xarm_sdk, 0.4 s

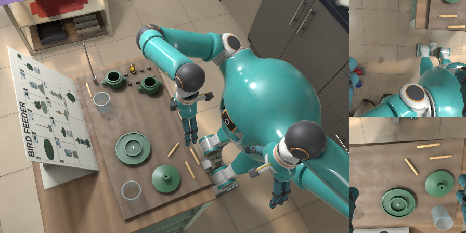R 372 5 218, 0 0 -100, 0 100 0, 126, tips 0 -75 146, 12 74 147, -12 74 147. L 262 265 314, 0 0 -100, 0 -100 0, 126, tips 0 75 145, 12 -74 147, -12 -74 147. Base. Camera 597 357 1019, -23 -41 -88, -93 37 7
right.set_servo_cartesian([372.3, 5.1, 218.2, 179.9, 0.0, 179.9])
right.set_gripper_position(850)
right.move_thumb(0.0, -74.9, 145.6)
right.move_index(11.5, 73.6, 146.7)
right.move_middle(-11.5, 73.6, 146.7)
left.set_servo_cartesian([262.2, 264.6, 314.1, 179.9, -0.1, 0.1])
left.set_gripper_position(850)
left.move_thumb(0.0, 75.1, 145.4)
left.move_index(11.5, -74.1, 146.5)
left.move_middle(-11.5, -74.1, 146.5)
base.move(0.0, 0.0, 0.0)

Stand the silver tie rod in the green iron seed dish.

right.set_servo_cartesian([382.8, -19.1, 211.3, 179.8, 0.7, 178.4])
right.set_gripper_position(768)
right.move_thumb(0.0, -62.9, 145.6)
right.move_index(11.5, 62.6, 146.8)
right.move_middle(-11.5, 62.6, 146.8)
left.set_servo_cartesian([261.9, 264.3, 314.3, 180.0, -0.1, 0.1])
base.move(0.3, 0.3, 0.0)
